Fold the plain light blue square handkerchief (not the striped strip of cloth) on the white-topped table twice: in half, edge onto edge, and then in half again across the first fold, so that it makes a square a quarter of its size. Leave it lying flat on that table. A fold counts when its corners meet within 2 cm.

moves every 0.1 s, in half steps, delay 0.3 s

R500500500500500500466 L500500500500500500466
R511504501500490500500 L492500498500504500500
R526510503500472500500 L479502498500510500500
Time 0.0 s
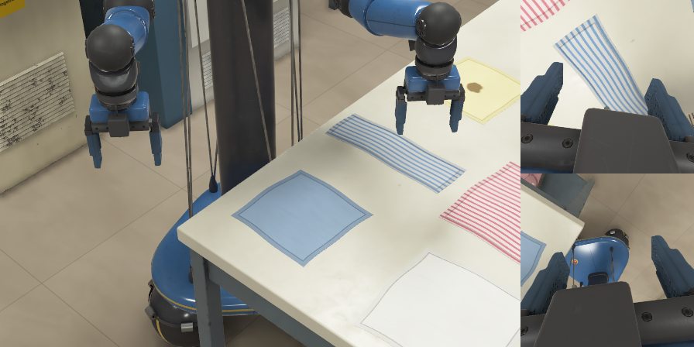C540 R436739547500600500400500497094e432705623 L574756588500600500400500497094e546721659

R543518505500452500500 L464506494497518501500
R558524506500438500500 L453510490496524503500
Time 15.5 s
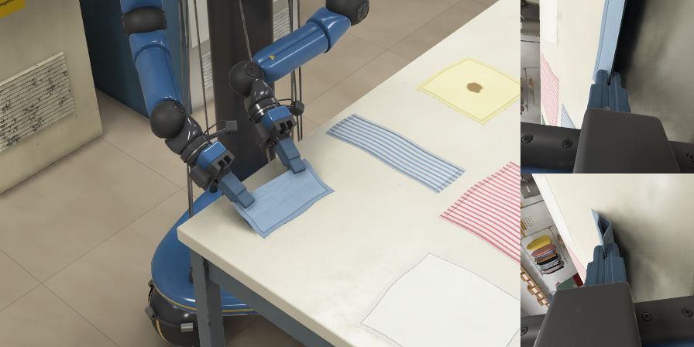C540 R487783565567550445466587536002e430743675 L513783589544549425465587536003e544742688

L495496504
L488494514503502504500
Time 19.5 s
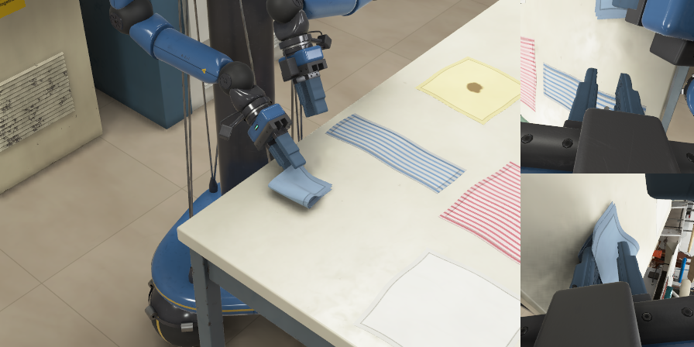C540 R512783592552549430534413464024e421742685 L523765615527578443445561558024e559736707

R472478526515500515500
R481466510524500522500
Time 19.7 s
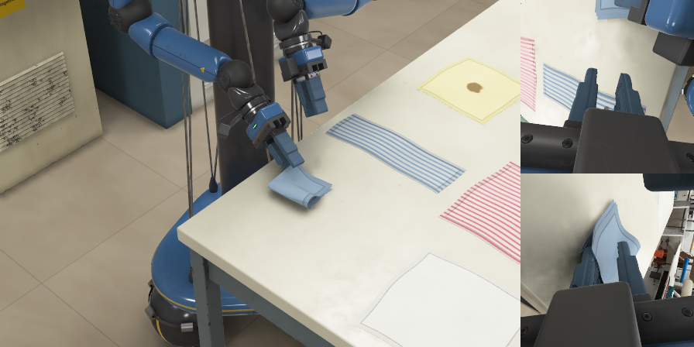C540 R510782593552551431535414463024e421742685 L523765615527578443445561558024e559736707

R491456488533500531500
R503464461540500540500
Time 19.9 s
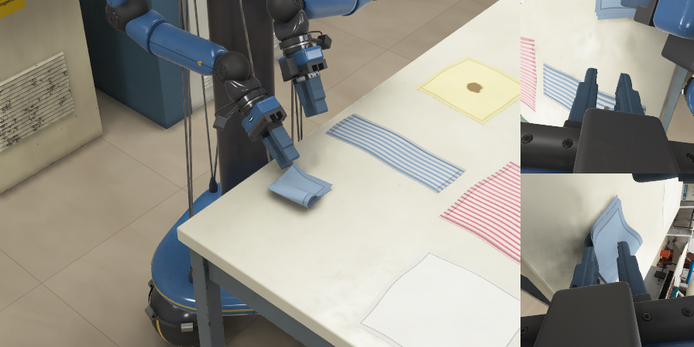C540 R508781596549557434539418459024e419742687 L523765615527578443445561558024e559736707

R510478439546500545500
R514490432547500544500
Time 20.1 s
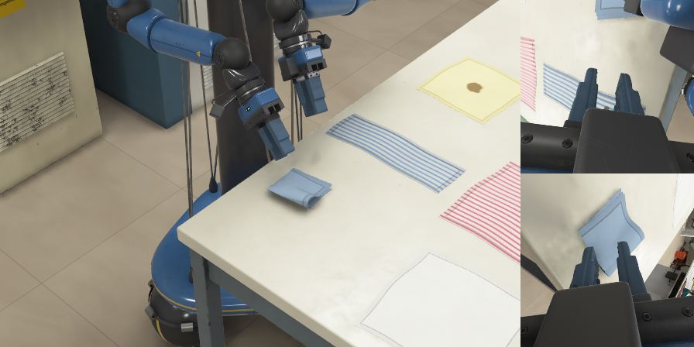C540 R505776597543568440547427451024e420742686 L523765615527578443445561558024e559736707

R514504432543500542500
R515516435539502537500
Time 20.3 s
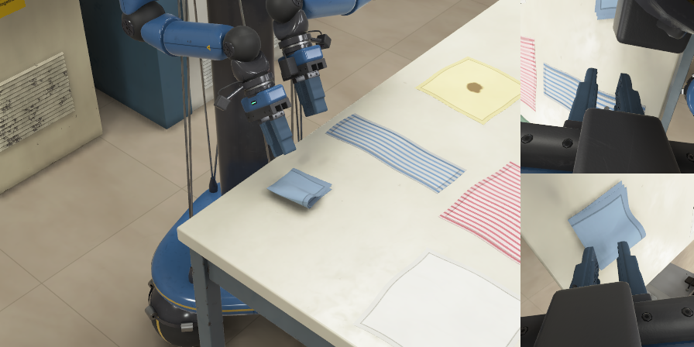C540 R506773592531582452557444440024e429743678 L523765615527578443445561558024e559736707

R512528445535502532500
R509548457527500526500
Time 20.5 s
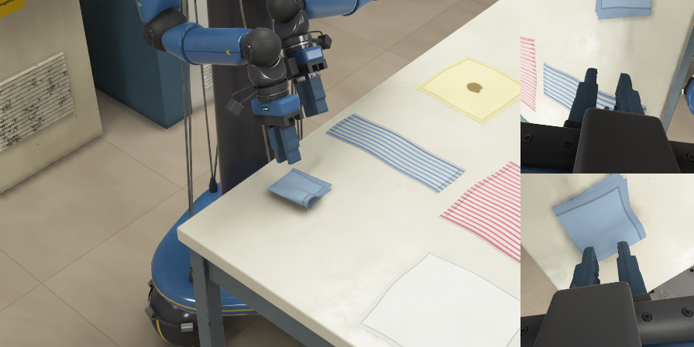C540 R508773584517593468565465432024e443741663 L523765615527578443445561558024e559736707

R507560474517500518500
R503554490
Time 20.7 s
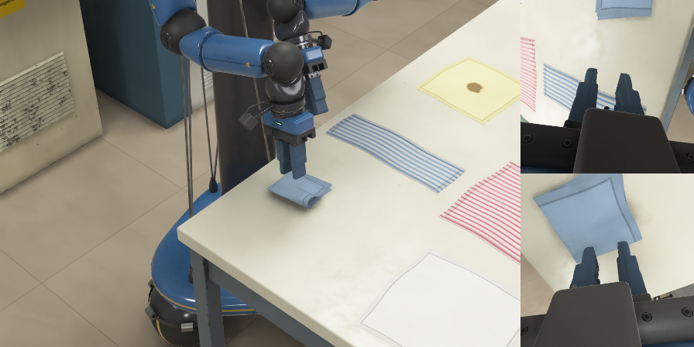C540 R509775577504598482568484428024e454735650 L523765615527578443445561558024e559736707

R500538500502500501500
hold
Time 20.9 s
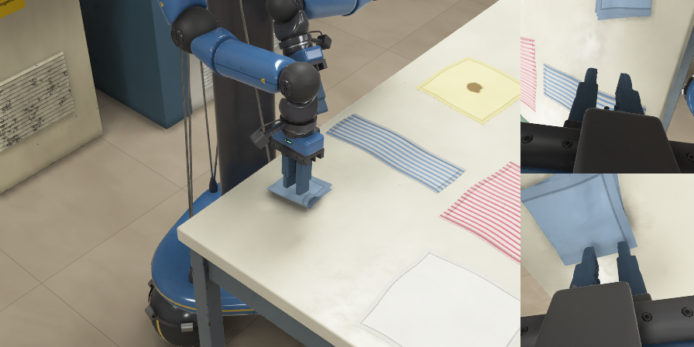C540 R510781573495599491569497428024e461728640 L523765615527578443445561558024e559736707

R497504501
hold
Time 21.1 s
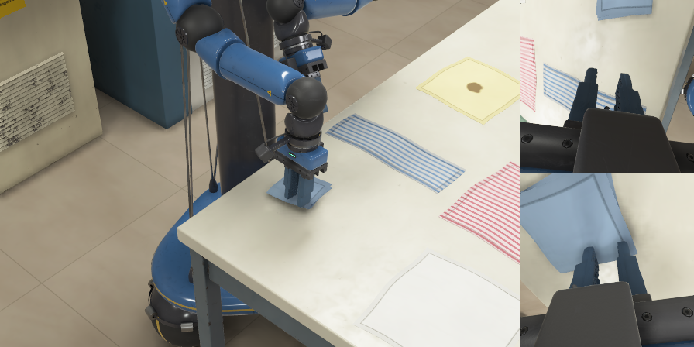C540 R511787572492599493569501427024e464725637 L523765615527578443445561558024e559736707

hold
hold
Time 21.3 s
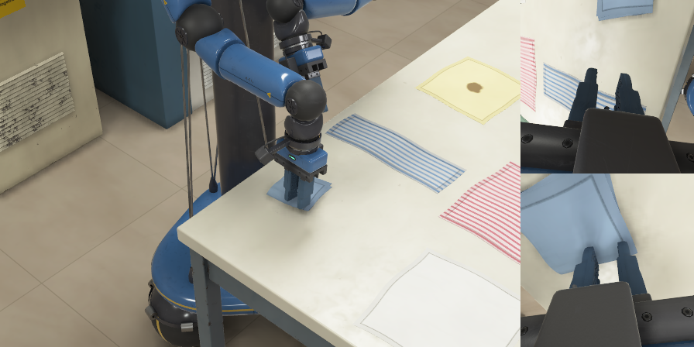C540 R511787572493600493569500427025e464725637 L523765615527578443445561558024e559736707

R499488502
R497468501
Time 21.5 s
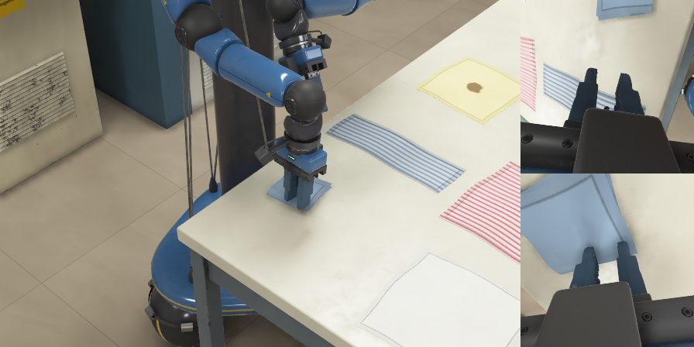C540 R511787572493600493569500427024e464725637 L523765615527578443445561558024e559736707

R493444496
R487428491
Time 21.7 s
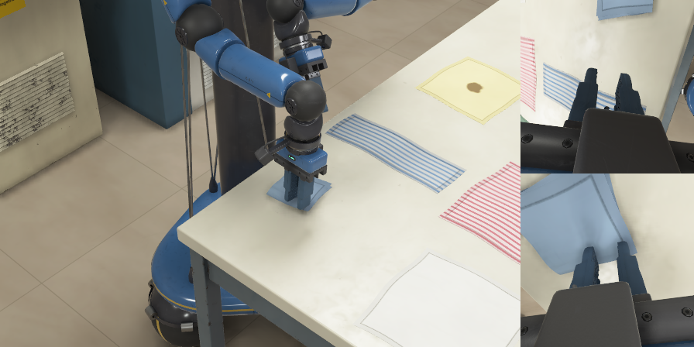C540 R511787572493600494569500427024e464725637 L523765615527578443445561558024e559736707

R478426481
R471434473
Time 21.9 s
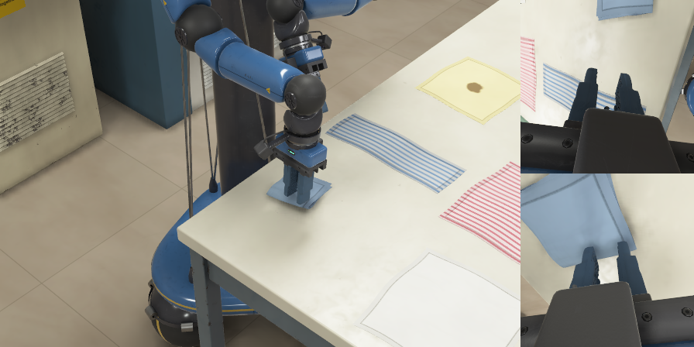C540 R510782572493600494569500427024e463725637 L523765615527578443445561558024e559736707

R473450474
R479468480
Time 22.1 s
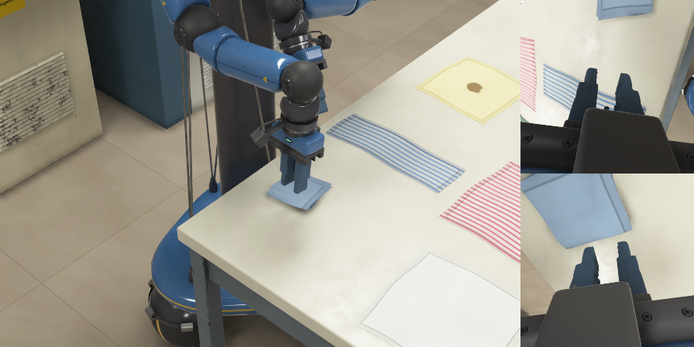C540 R508774570493600493569500427024e463725637 L523765615527578443445561558024e559736707

R488484489
hold
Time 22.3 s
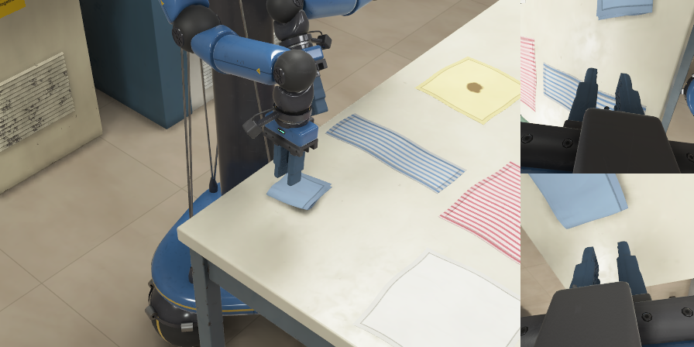C540 R505767567493600493569500427024e462724634 L523765615527578443445561558024e559736707

R502500501
hold
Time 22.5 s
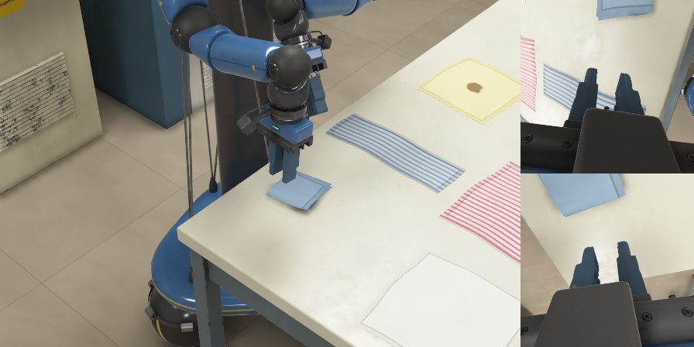C540 R503764565493600493569500427024e462723633 L523765615527578443445561558024e559736707

hold
hold
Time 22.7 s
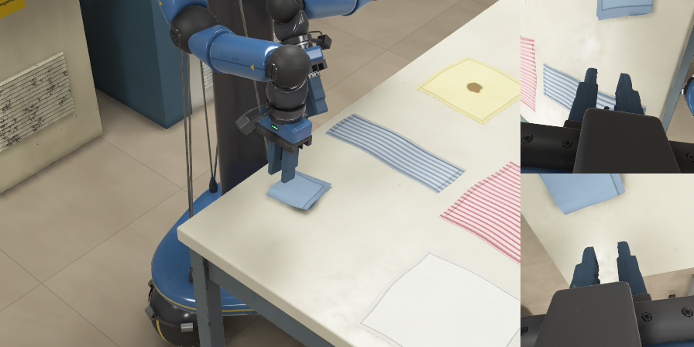C540 R503764565493600494569500427024e462723632 L523765615527578443445561558024e559736707

hold
hold
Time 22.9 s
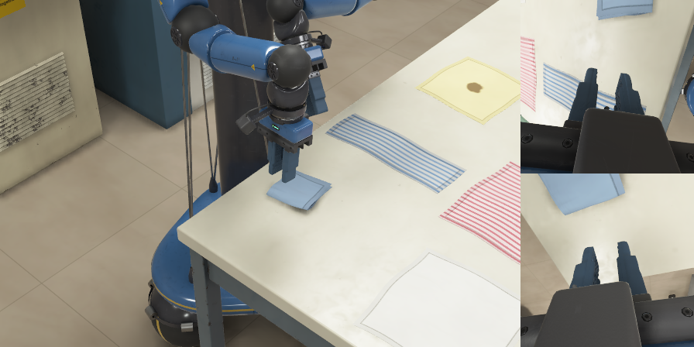C540 R503764565493600493569500427024e462723632 L523765615527578443445561558024e559736707

hold
hold
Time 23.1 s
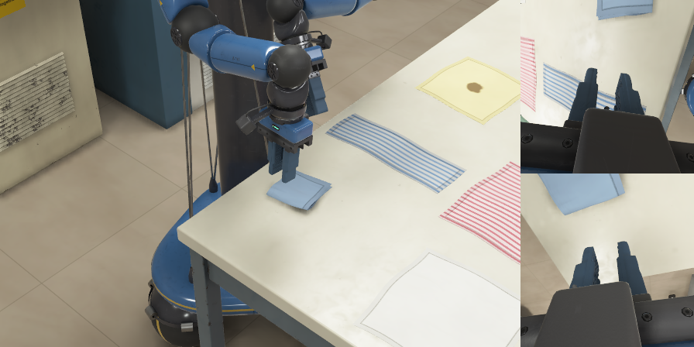C540 R503764565493600493569500427024e462723632 L523765615527578443445561558024e559736707

hold
hold
